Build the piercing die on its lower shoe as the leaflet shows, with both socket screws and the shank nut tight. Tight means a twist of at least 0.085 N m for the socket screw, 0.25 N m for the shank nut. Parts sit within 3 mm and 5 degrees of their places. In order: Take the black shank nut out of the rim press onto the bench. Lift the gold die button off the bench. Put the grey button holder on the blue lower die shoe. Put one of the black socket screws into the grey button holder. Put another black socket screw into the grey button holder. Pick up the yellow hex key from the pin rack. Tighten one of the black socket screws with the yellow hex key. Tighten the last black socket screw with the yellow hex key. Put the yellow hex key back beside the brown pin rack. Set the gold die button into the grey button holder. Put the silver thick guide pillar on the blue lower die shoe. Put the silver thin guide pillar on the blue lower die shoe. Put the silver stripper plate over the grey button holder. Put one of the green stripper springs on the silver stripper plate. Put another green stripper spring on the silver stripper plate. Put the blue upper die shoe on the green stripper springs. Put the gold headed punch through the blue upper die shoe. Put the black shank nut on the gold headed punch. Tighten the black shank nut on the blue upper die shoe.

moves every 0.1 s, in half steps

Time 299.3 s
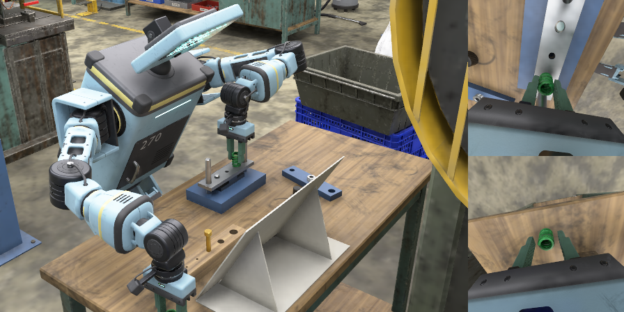C527 R464727494500600499417500556046e404666542 L500709654500600499421501561029e546645715

R500500500500500500460
R500500500500500500461
hold
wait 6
R500484500 L500484500500500500504
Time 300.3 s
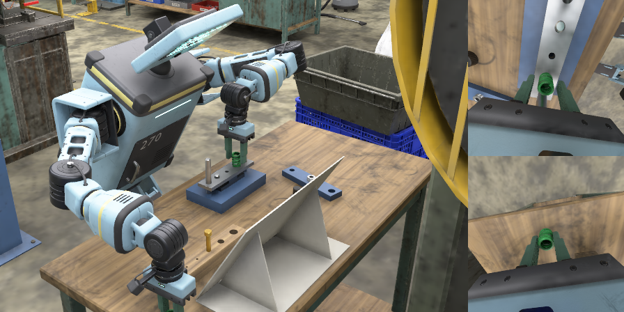C527 R464727494500600499417500556028e404666542 L500709654500600499421501561046e546645715

R499462502 L499464502500500500503e493476506
R499436502 L501440503
R497420503 L504424502500502500503
R497412503 L511428500500508500500
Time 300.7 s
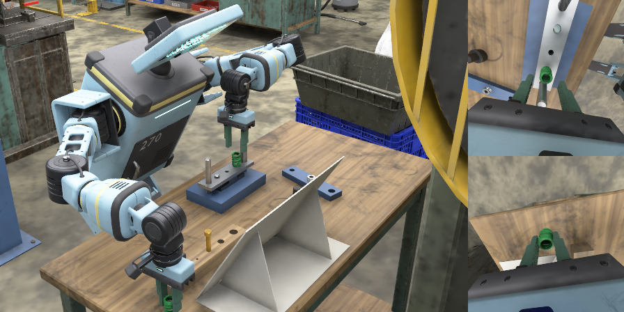C527 R464715495500600499417501556028e403661542 L501697654500600499421501562052e545639718

R493414506 L520448498502516501503
R488416514 L529472497502526501500e499496513
R478420521e475464503 L536490497500532500503
R470424531 L540498497500536500500
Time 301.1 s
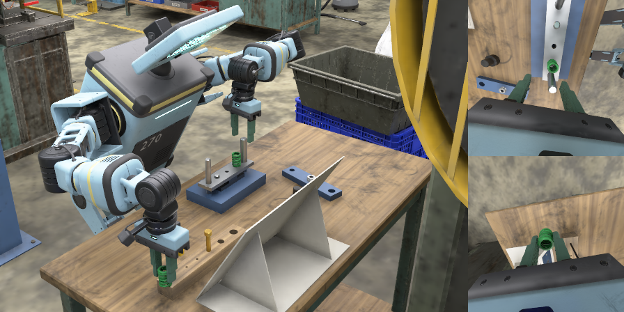C527 R461696498500600499417501556028e399654543 L507689653500600500434500575058e545638721

R466432540 L540500497500536500503
R474444554 L540502497501536498500
R485452567502502501500 L541500495499536497503
R501468578 L543500496498536499500
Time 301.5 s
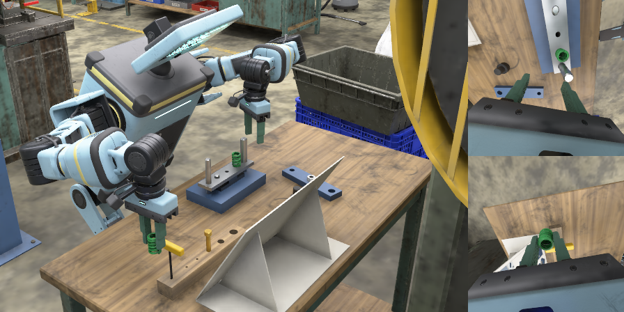C527 R456683509500600499418501557028e390651543 L516689652500600500457500590064e546642723

R516486582 L542500498500536500503
R526494584502502501500 L545502497500536500500
R528498585 L542504498500536500503e503508510
R529500583e508490501 L541506500500536500500
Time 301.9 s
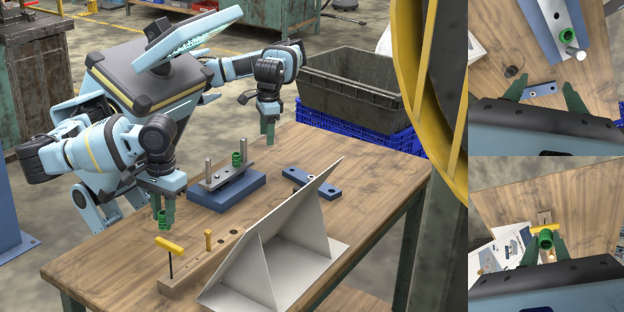C527 R460681527500600499418500558028e389650544 L525690652499600500484500599070e547645725

R529500583500502500500 L541508500499536497500
R531500584 L543510500499536497500
R531500582 L543512500500534500504
R531498582503502499500 L546514499500536500500
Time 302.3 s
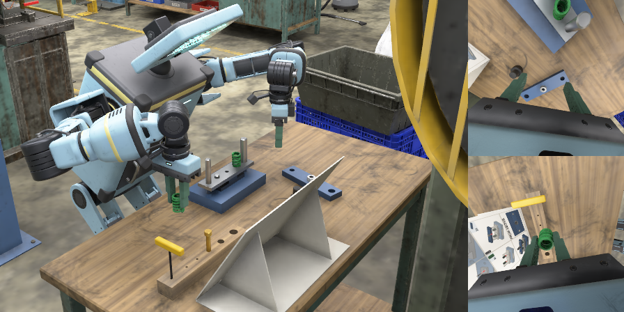C527 R466681543500600499419500558028e393648544 L533691652500600499508501600074e548648727

R529498583e533482505 L545516501500536500500
R529498583 L546518504501536498500
R528498585500502500500 L546520504501536498504
R529500583 L544520503498536499500
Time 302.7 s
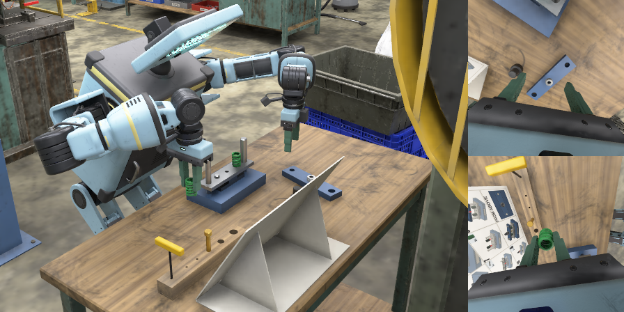C527 R473680564500600499420500560028e401644545 L545696652500600500538500593078e549653728

R530498581e549478513 L544520503498536499500
R530498581502502501500 L542520502500536500500e502510501
R527500582 L540522503500536500500
R527502582 L539530501498534499500
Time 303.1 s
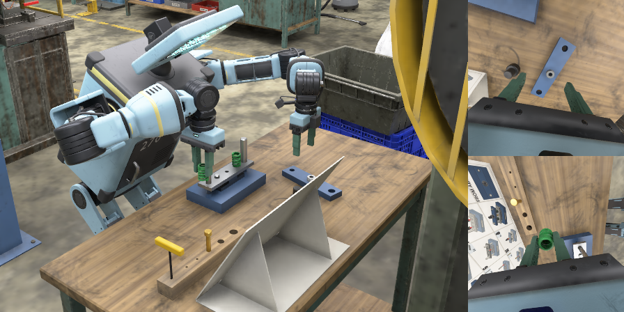C527 R480680582500600500420500561028e413640548 L554700653500600499562501578078e550656729

R527506582501502498500 L534546501501530498505
R527506582 L524554499501524498500
R525508582e559480530 L513556499500516500497
R524512583 L508544501500510500500
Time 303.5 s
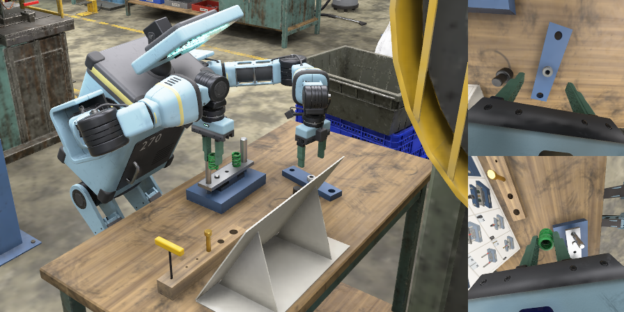C527 R485682598500600500421500561028e426636554 L559710653500600500575500566083e550662729

R524514583500500500500 L506528500498506499500
R524516583 L502516501498504499500
R523518581
R515522580e552490543 L500500500
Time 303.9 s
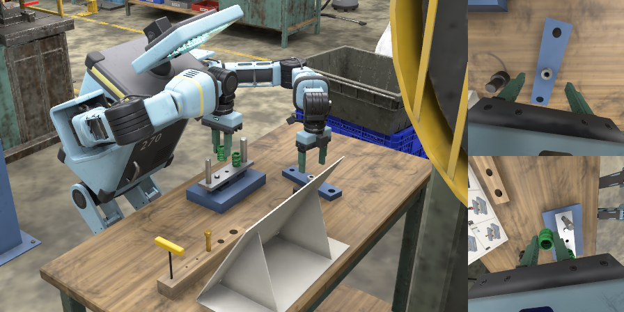C527 R491686619500600499421500561028e440634562 L560716653500600499578501563080e550664730

R501530578
R480542565
R466552547
R470558527
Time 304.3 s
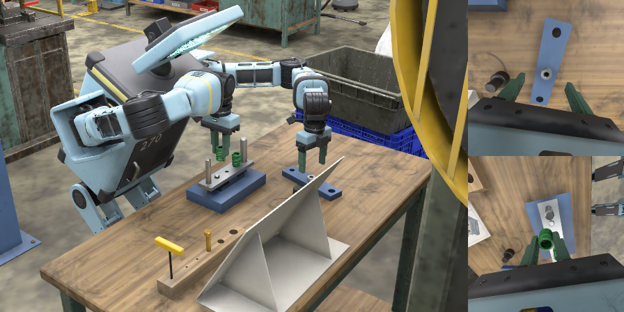C527 R488695633500600499421501561028e447635568 L560716653500600499578501563080e550664730

R485556511
R497544503
R500532500
R500516500
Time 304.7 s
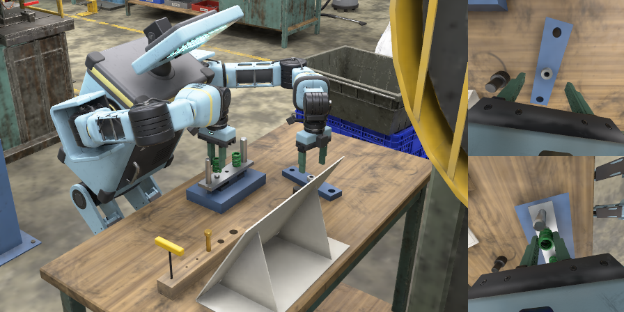C527 R486705635500600500421500561028e450640568 L560716653500600499578501563080e550664730

hold
hold
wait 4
R498500499 L500506500
R498502499 L500512500500500500497
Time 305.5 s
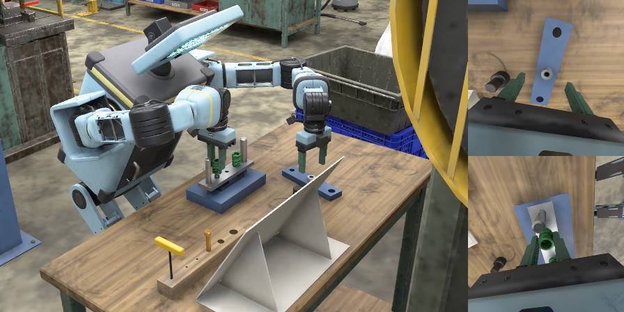C527 R486705635500600500421500561028e450640568 L560716653500600499578501563080e550664730

R498504499 L500518500502500501507e500500500
R500504500e500496500 L502522501502500501505
R500504500 L502524501
R500506500 L500526500
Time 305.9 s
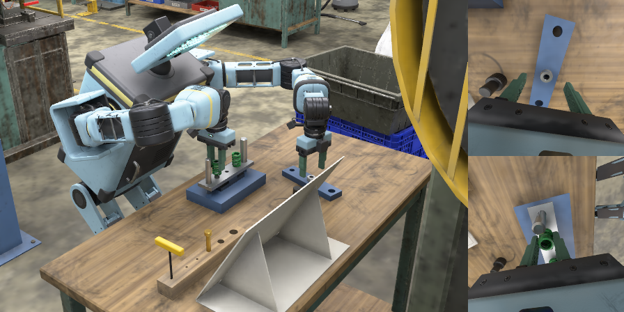C527 R486706634500600500421500561028e450639568 L561720653500600500578500563075e550664729

R500510500 L499530502
R503506499 L502524501498500499497
R500504500 L500524500
R500504500 L500524500
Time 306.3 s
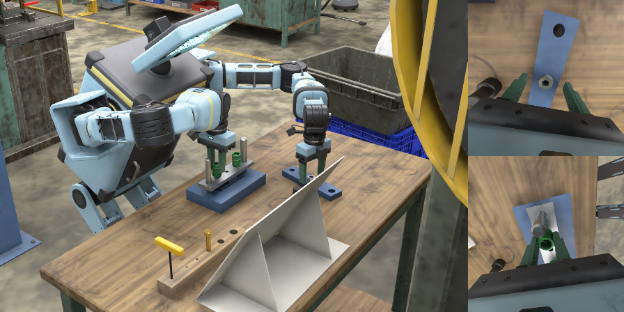C527 R486708634500600500421500561028e450641568 L561726653500600499578500563072e550667730

R500506500 L500522500
R500506500 L500520500
R500506500 L500514500
R500504500 L500508500500500500503
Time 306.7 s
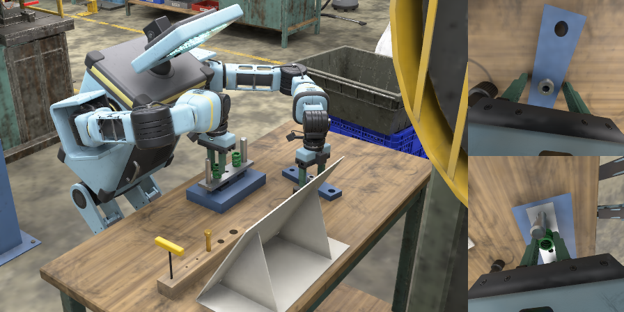C527 R486709634500600500421500561028e451641568 L561731653500600499578501563072e550669730

R500502500
R500504500 L500502500500500500496
hold
hold
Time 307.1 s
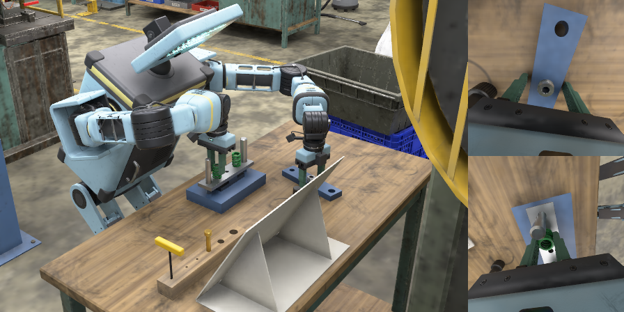C527 R486709634500600500421500561028e451641568 L561731653500600499578501563071e550670730

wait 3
R500504500500500500518 L500500500500500500460
L500500500500500500460
L500500500500500500460
L502498501500500500460
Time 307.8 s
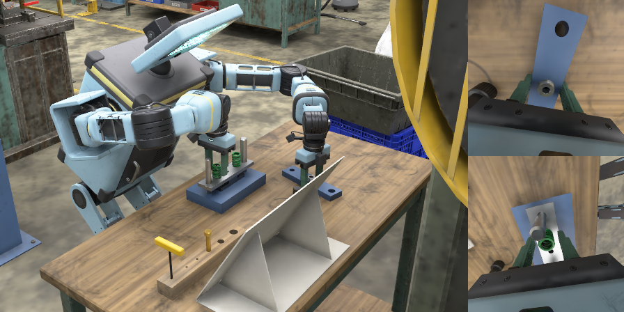C527 R486710634500600500421500561046e451642568 L561731653500600499578500563054e550670730

L502498501500500500490
L502498501500500500490
L502498501500500500490
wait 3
R500484500
R500464500
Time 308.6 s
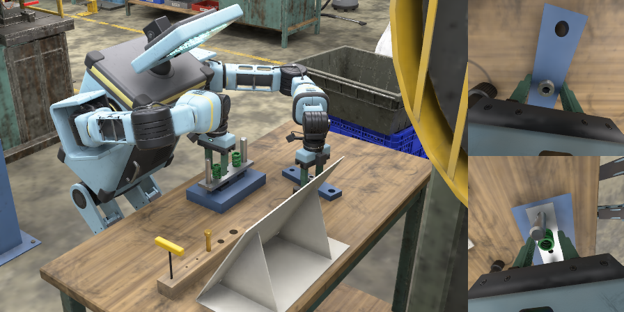C527 R486709634500600500421500561046e450641568 L561731653500600499578500563054e550670730

R500442500
R501426498
R500426483e472464495
R500436463500500500503
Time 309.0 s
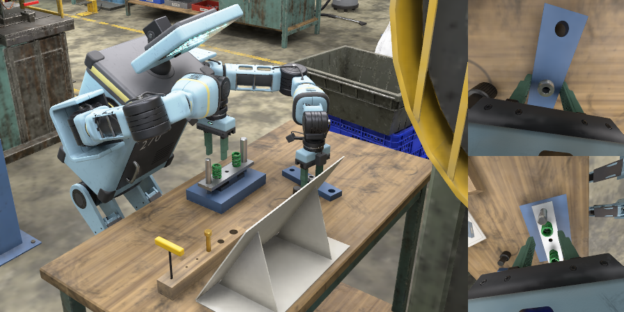C527 R486694633500600500421501561046e446634567 L561731653500600499578500563054e550670730

R501462440
R501484423500500500495
R500494416
R500494416499500502496
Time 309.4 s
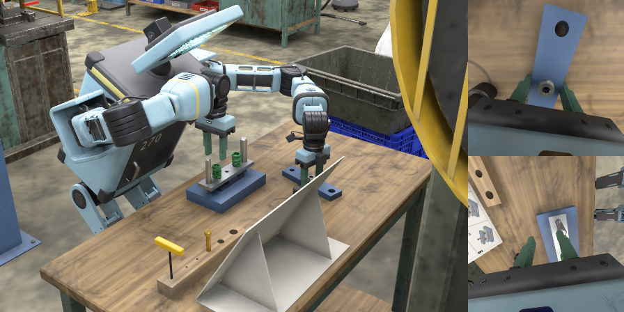C527 R486689620501600500421500561044e436635559 L561731653500600499578500563054e550670730

R502496416e451512467
R501498418
R499496418
R497498417 L502494501
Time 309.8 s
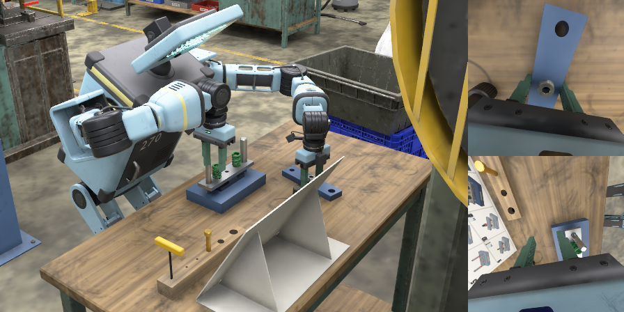C527 R486687599500600500421500561043e425639552 L561731653500600499578500563054e550670730

R495502416 L502492501
R495504418500500500503 L502486501
R495504418 L502480501
R493504417498500499495e462510487 L500472500
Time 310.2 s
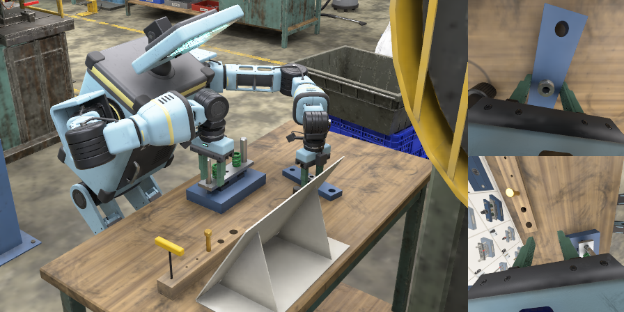C527 R485688580500600500421499561046e416644547 L561731654500600500578500563054e550670730

R493506417 L499462497
R493506417 L499456497
R492512419 L498446499
R492518423 L500446500
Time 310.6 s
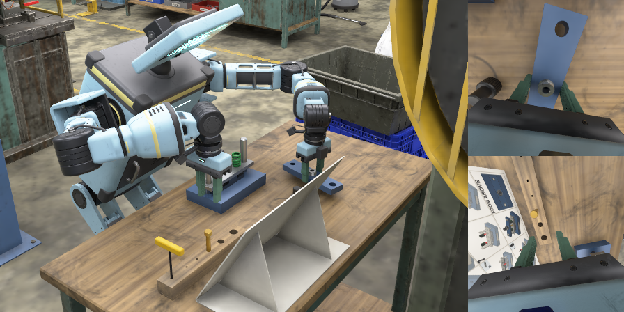C527 R483690562500600500421500561041e409647545 L561724653500600500578501563054e550667730

R494534446 L500454500
R498544469 L498464499
R497540486 L498466499
R496528494 L498470499
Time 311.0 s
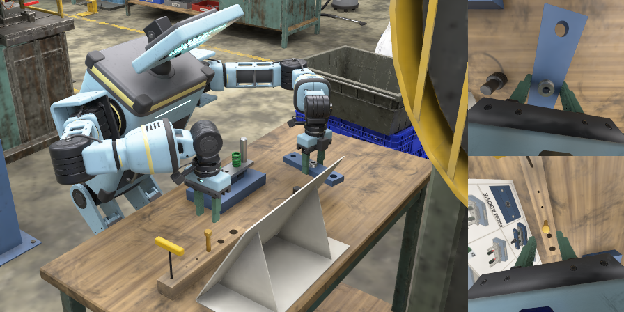C527 R483698553500600500421500561041e407651544 L561718653500600499578501563054e550664730

R498514499 L497476501
L497480501
hold
R497500501
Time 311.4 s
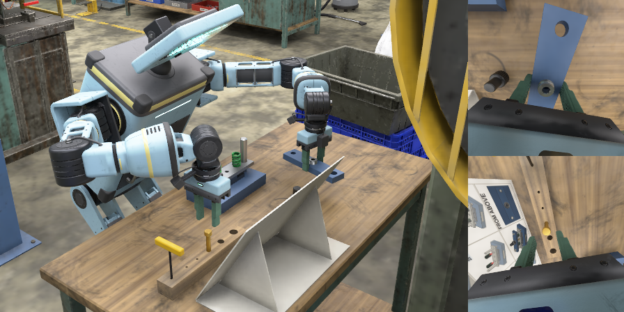C527 R483700553500600499421500561041e407652544 L561715653500600499578501563054e550663730

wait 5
L497488501
R496498500
hold
hold
hold
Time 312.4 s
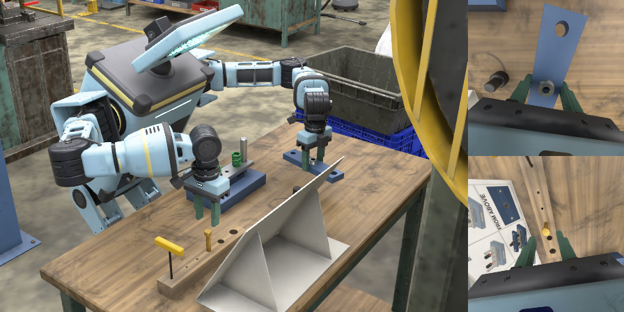C527 R482700553500600499421500561041e406652544 L561716653500600499578501563054e550663730

R498504499500500500503 L494476500500496500500
R498508499500500500497e497496501 L489464500500490500500
R497514501 L484448498500484500500e498474499
R499516502 L478438500500478500500
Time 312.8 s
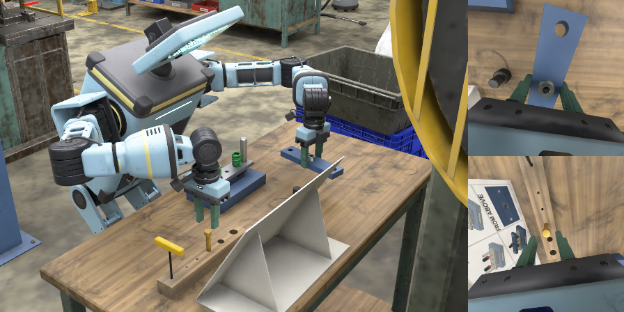C527 R482702553500600499421500561038e406652544 L560712653499600500574501567054e550662730

R500516500 L476430496499476497500
R496522500500500500497 L471442501502476501500
R497518501500500500507 L470444499500474500500
R497518501e500504500 L470452499500472500500e496474498
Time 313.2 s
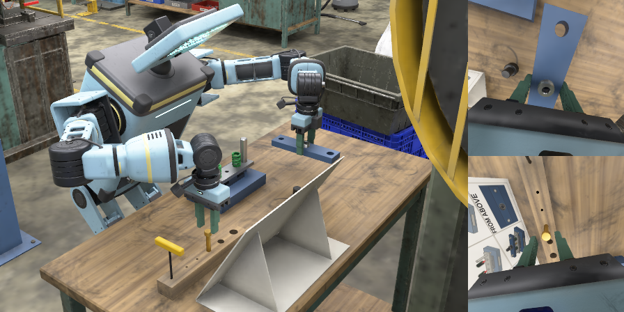C527 R482705553500600499421500561035e406653544 L554700653500600500559500580054e550656730

R498516499e499514497 L470458499500472500500
R498512499 L468460498500470500500
R500508500 L465458496500470500500
R497508501 L460466497500472500500
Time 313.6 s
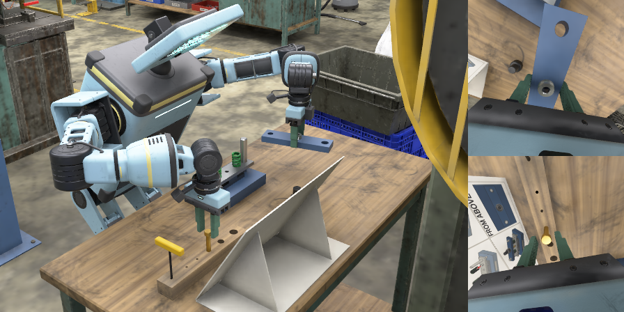C527 R482709553500600500421500561035e406655543 L547693653500600500536500593054e549651729

L461468495500472500500
L461472495500472500500
L461476495500470500500
L463476496500470500500e496482494
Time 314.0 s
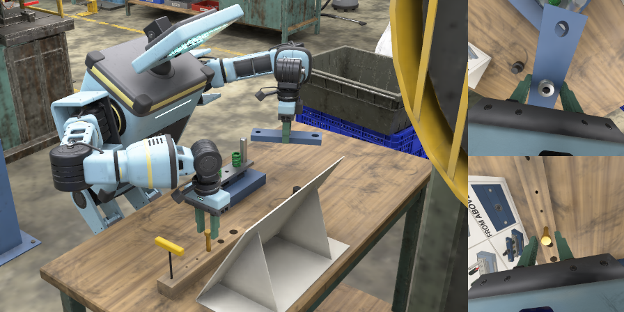C527 R482710553500600500421500561035e406655543 L538689651500600500514500599054e548648727

L463478496500472500500
L461482495500472500500e495482491
L459484494500472500500
L458484496500472500500
